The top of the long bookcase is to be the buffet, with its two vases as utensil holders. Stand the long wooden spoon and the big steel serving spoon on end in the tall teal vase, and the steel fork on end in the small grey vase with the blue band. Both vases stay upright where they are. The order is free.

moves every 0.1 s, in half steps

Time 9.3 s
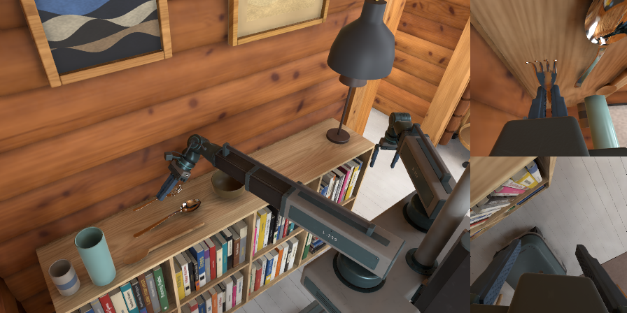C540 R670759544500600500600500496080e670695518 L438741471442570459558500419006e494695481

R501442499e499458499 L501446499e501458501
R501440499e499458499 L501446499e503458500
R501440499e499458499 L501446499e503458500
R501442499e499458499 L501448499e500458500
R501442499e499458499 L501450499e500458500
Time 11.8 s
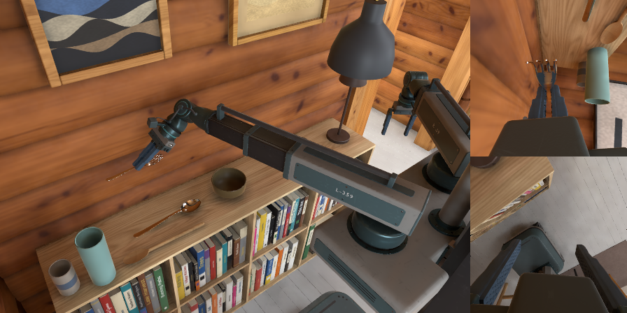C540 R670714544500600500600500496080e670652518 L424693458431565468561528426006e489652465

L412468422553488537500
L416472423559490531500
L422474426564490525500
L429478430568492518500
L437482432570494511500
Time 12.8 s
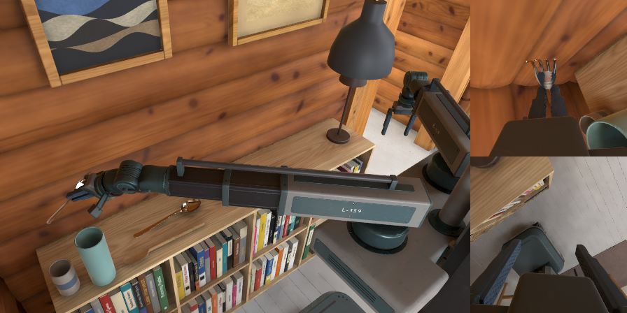C540 R670714544500600500600500496080e670652518 L391687417421556524560577521006e466652401

L492520421558492462500
L501524412553490456500
L505528405547488451500
L510530396541484445500
L513530394533482445500
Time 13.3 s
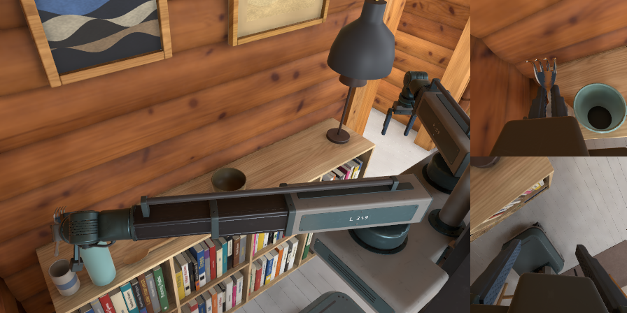C540 R670714543500600500600500496080e670652518 L391694392443567547578526558006e451652368

L512524412522486457500
L510514440512490470500
L506506470504496484500
hold
hold
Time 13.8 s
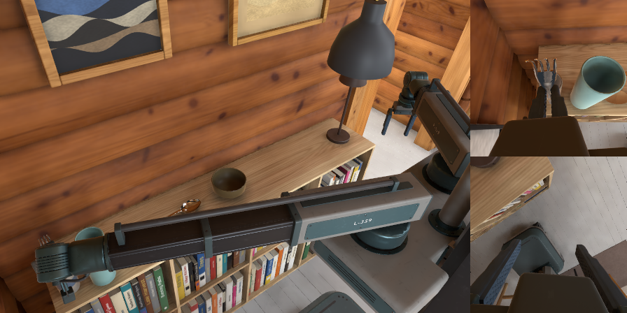C540 R670714543500600500600500496080e670652518 L393698378456574551576500565006e444652353

hold
L485496522500498500500
L466498542
L457498551
L462498549
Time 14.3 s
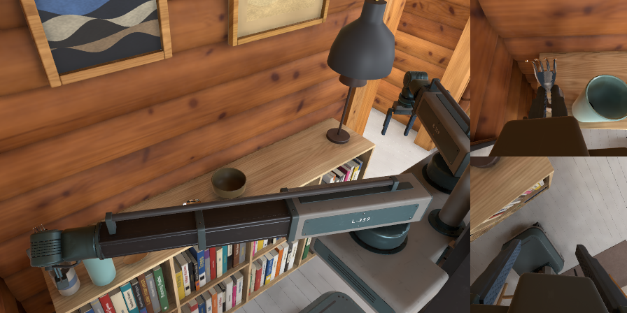C540 R670714543500600500600500496080e670652518 L385698387456574551576500566006e438652359

L481496529
L496496510
hold
hold
hold
R503508500e500510500 L501506499e499510499
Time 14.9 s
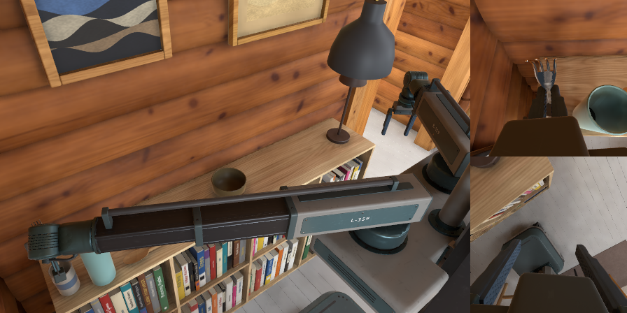C540 R670714543500600500600500496080e670652518 L383698389456574551575500566006e436652363

R503524500e500524500 L501522499e499524499
R501540501e499538499 L503538500e500538500
R501550501e499544499 L503548500e497544503
R501556499e499544499 L503554500e494544506
R501556499e500542497 L501552499e494542503
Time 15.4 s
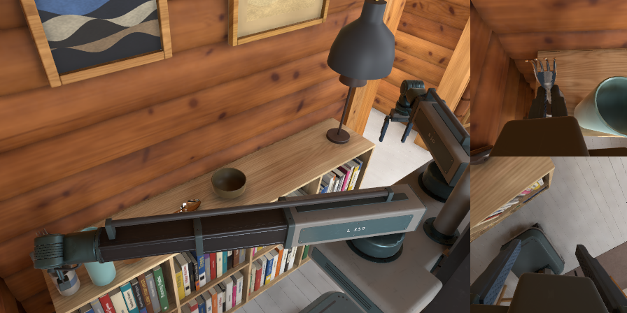C540 R670724544500600500600500496080e670662518 L383709389457575550575500566006e435662363

R503554500e499542499 L501546499e497542500
R503552500e500542500 L503544500e500542500
R503544500e499542499 L503536500e503542497
R501526499e499528499 L501520499e503528497
hold
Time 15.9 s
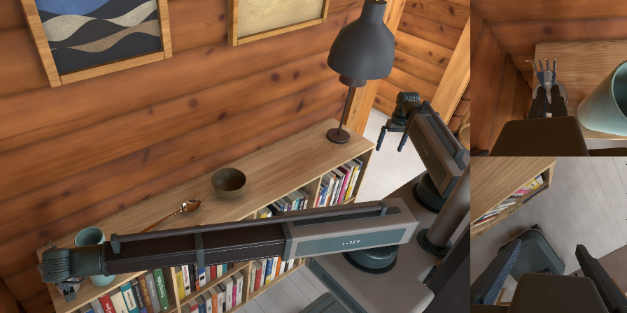C540 R670735544500600500600500496080e670673518 L383719389456574551575500566006e436673362

L503494500
hold
R501498501
hold
L500502503497500497500
L496510507494500494500
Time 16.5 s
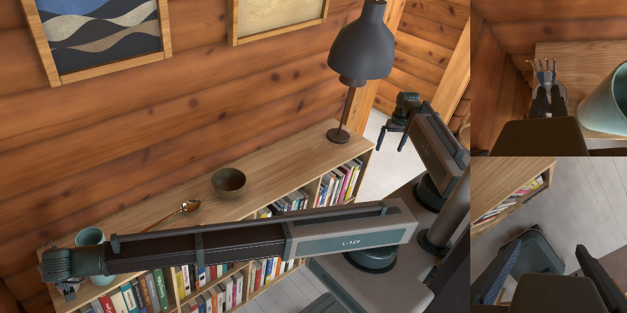C540 R670735544500600500600500496080e670673518 L383720389456575550575500566006e435673363

L493514507490500493500
L492514509490500493500
L493514510488500492500
L495514511490500490500
L495512509490500490500
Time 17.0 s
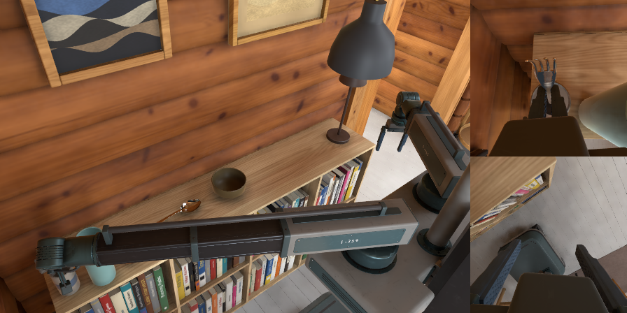C540 R670735544500600500600500496080e670673518 L381724392463582543575500566006e429673369

L495512509488500492500
L496508507491500495500
hold
hold
L503496500
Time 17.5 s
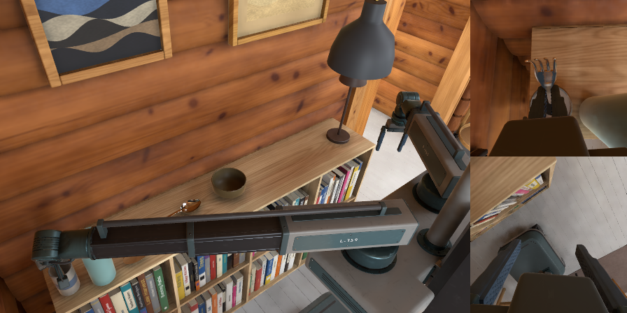C540 R670735544500600500600500496080e670673518 L379727393466586538576500566006e426673373

hold
hold
L503496503
hold
hold
L503496500500500500515
L503498500500500500508
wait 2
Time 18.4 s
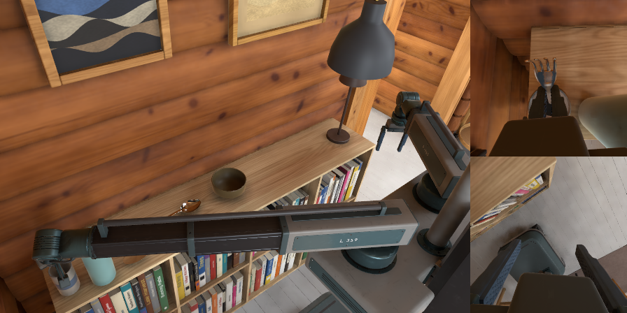C540 R670735544500600500600500496080e670673518 L380727394467586538575500566006e426673374

hold
hold
hold
L501486499509500505500
L504468496519500515500
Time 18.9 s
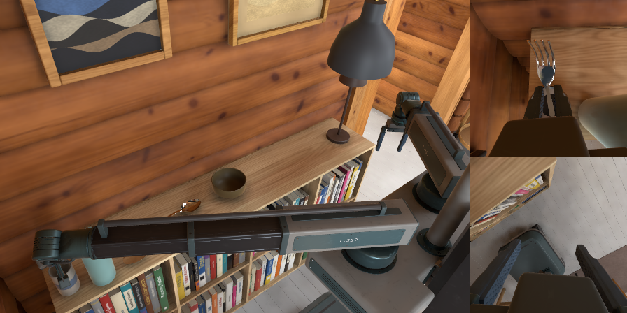C540 R670735544500600500600500496080e670673518 L379726394465585540576500566014e426673372

L512454487525500521500
L521448478526500522500
L530454465520500519500
L541468451513500512500
L534482458507500507500
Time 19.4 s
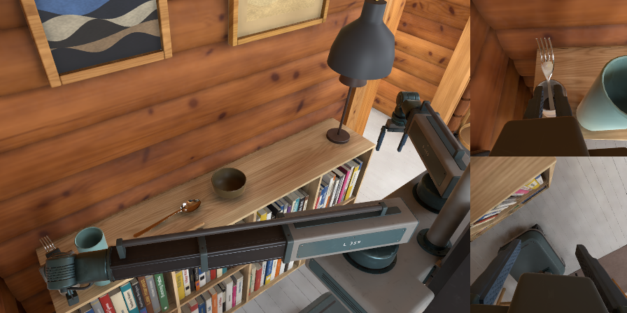C540 R670735544500600500600500496080e670673518 L386716386452568555575501566014e441673358

L517492483
L504496498
hold
hold
hold
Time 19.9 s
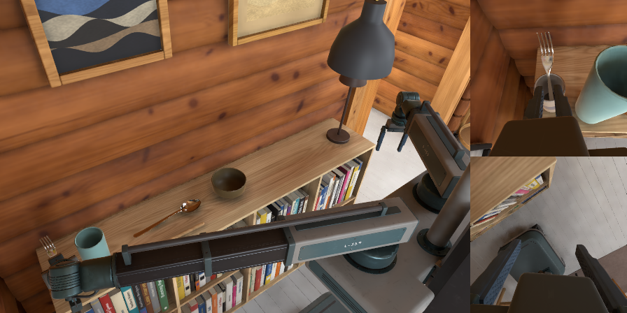C540 R670735544500600500600500496080e670673518 L388715384451567556575501566014e443673355

L524506484490498502522
L550516468479496505500
L578524464465496508500
L600530471454500511500
L609528496446508510500
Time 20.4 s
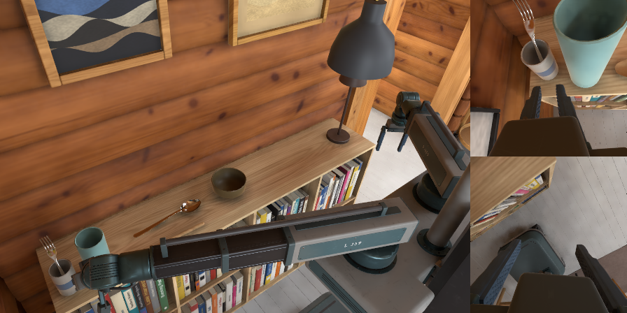C540 R670735543500600500600500496080e670673518 L404720377446576537574521564021e462673360

L607524521442518509500
L597520548442526506500
L585514570444532504500
L573508583448536503500
L566504590449538501500
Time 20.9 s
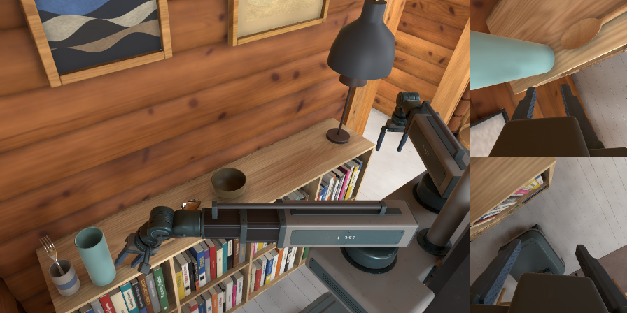C540 R670735544500600500600500496080e670673518 L431726395447585505584551517036e487673389

L559500595450540500500
L555498596452540498500
L549494599452542498500
L545490601450542500500
L544484602450540500500
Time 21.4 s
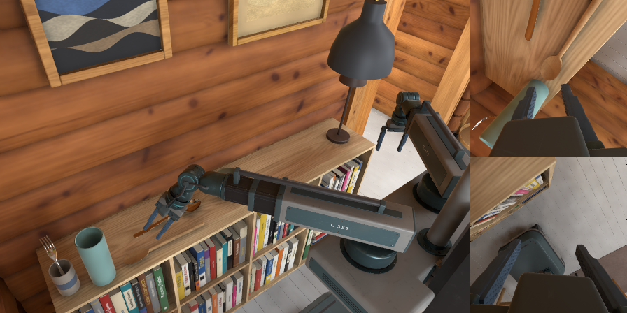C540 R670735544500600500600500496080e670673518 L444725423446583485580545460036e501673421

L538480602450538500500
L534472601446534501500
L529464600445530503500
L525456598446526504500
L521450591448520506500
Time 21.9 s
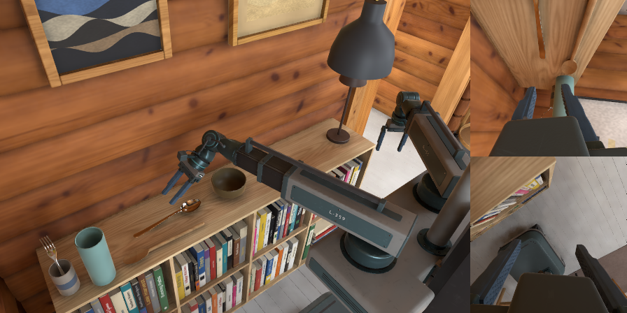C540 R670735544500600500600500496080e670673518 L452717449438570464563517425036e511673456

L515454572456512505500
L510464548470506505500
L505480521486502503500
hold
hold
hold
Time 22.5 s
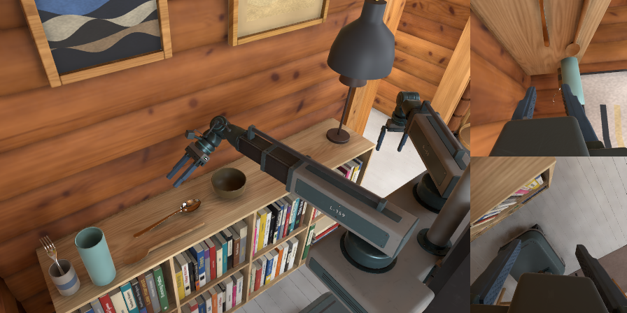C540 R670735544500600500600500496080e670673518 L454709460434558452558500419036e514673473

hold
hold
L500498497
L498498496
L498498496
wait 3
R501504499e500506497 L501504499e500506500
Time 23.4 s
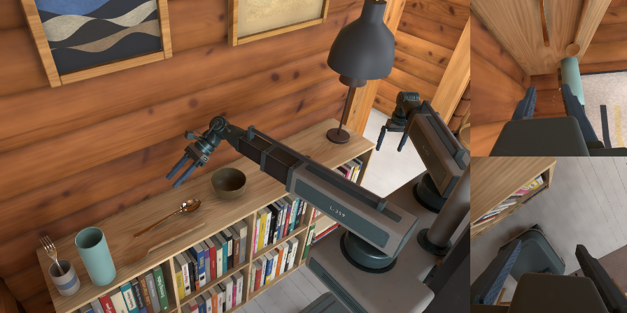C540 R670735544500600500600500496080e670673518 L453709460434558452559500419036e513673472

R501516499e500518497 L501516499e500518500
R501530499e499532499 L500530497e499532501
R501542499e499540499 L500542497e497540500
R500552497e499544499 L501550499e496544499
R500554497e499544499 L501552499e496544499
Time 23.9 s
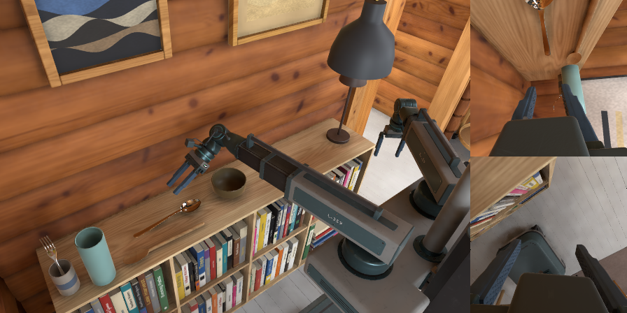C540 R671743544500600500600500496080e670681518 L453717460434559453559500419036e513681472

R501554499e500542500 L501550499e497542500
R501554499e500542500 L501548499e497542500
R501554499e500542500 L501546499e497542500
R500554500e499542499 L500546497e499542501
R500554500e499542499 L499546499e497542500
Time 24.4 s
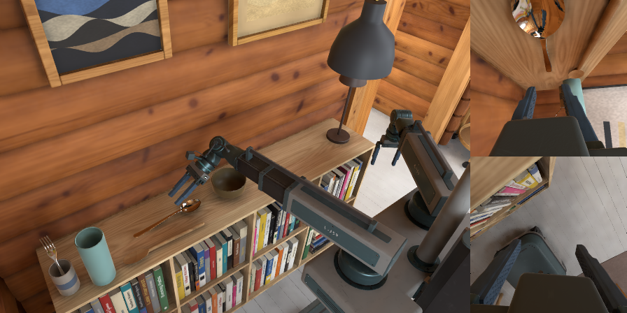C540 R671757544500600500600500496080e670694518 L453732460435560453558500419036e513694472

R501554499e499542499 L500546500e499542501
R500552497e500542497 L501544499e500542503
R500542497e499542499 L501536499e503542503
R501528499e499530499 L501522499e503530503
hold
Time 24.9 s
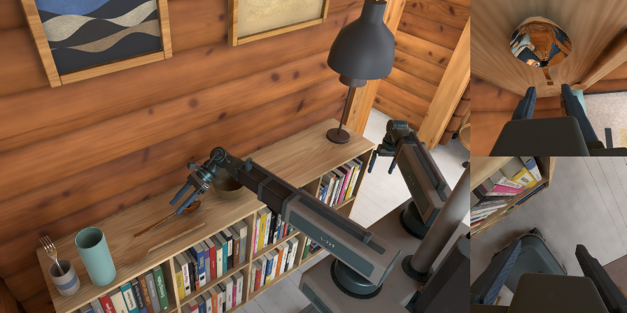C540 R670768544500600500600500496080e670705518 L453742460434558452558500419036e513705472

hold
hold
hold
L501512499504500493500
L501526499510502487500
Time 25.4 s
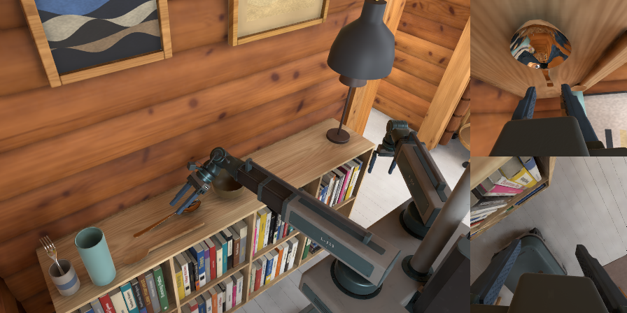C540 R671768544500600500600500496080e670705518 L453742460435559453558500419036e513705472

L500528500511502486500
L501526499508500486500
L501520499507500490500
L501512499506500494500
L501504499503500497500
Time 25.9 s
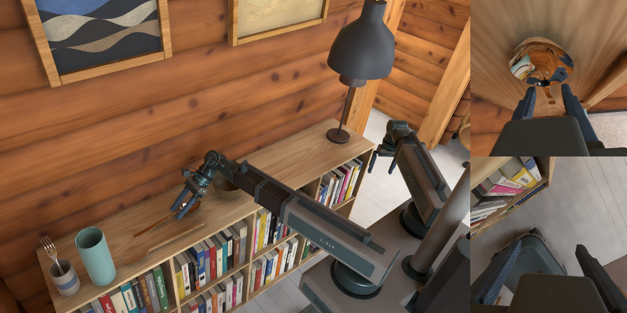C540 R671768544500600500600500496080e670705518 L453749460442570459558500418036e509705469

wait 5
L501498501
hold
L501498499
hold
hold
L501498499500500500464
hold
